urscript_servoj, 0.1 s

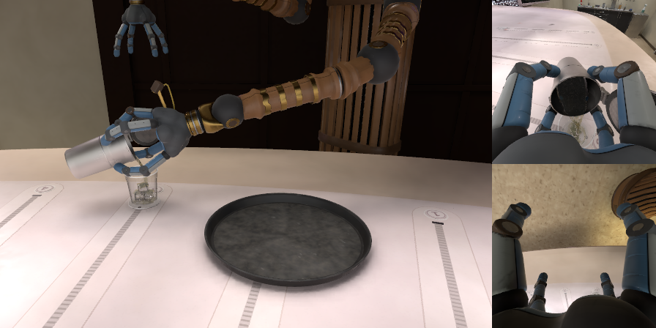R joints -13 100 85 89 80 95 13, 660 -574 1321, 0 0 -100, 0 100 0, 195, tips 0 -110 179, 109 0 179, 0 109 179, -109 0 179. L joints 28 71 -92 56 111 -5 102, 1077 92 1155, 81 -52 -28, -18 -67 72, 76, tips 0 48 178, 49 0 178, 0 -47 178, -47 0 178. Torso joints 506. Camera 1405 945 1442, -61 -71 -36, -76 66 -1
servoj([-0.2244, 1.7459, 1.4861, 1.5528, 1.4007, 1.6562, 0.2277]) # right
rq_move(0) # right
set_thumb([0.000, -0.110, 0.179]) # right
set_index([0.109, 0.000, 0.179]) # right
set_middle([0.000, 0.109, 0.179]) # right
set_ring([-0.109, 0.000, 0.179]) # right
servoj([0.4891, 1.2393, -1.6058, 0.9756, 1.9292, -0.0813, 1.7777]) # left
rq_move(156) # left
set_thumb([0.000, 0.048, 0.178]) # left
set_index([0.049, 0.000, 0.178]) # left
set_middle([0.000, -0.047, 0.178]) # left
set_ring([-0.047, 0.000, 0.178]) # left
set_torso([0.506])

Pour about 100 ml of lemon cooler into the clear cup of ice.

servoj([-0.2247, 1.7459, 1.4861, 1.5537, 1.4009, 1.6559, 0.2270]) # right
servoj([0.4958, 1.2020, -1.5497, 0.9840, 1.9168, -0.0857, 1.7239]) # left
rq_move(175) # left
set_thumb([0.000, 0.019, 0.165]) # left
set_index([0.007, -0.001, 0.158]) # left
set_middle([0.005, -0.008, 0.159]) # left
set_ring([-0.008, 0.005, 0.159]) # left
